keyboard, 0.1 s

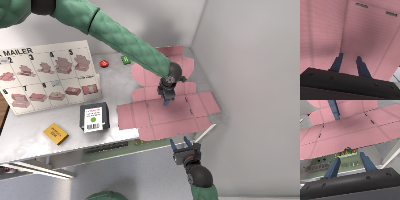R 185 704 225, -17 52 83, 98 0 20, 61. L 117 652 428, 0 100 -1, 20 -1 -98, 41. Base. Camera 689, 5 84 55, 100 -6 0

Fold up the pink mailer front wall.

R> f1 w1 L> f2 w1 B 0 0 -0.1
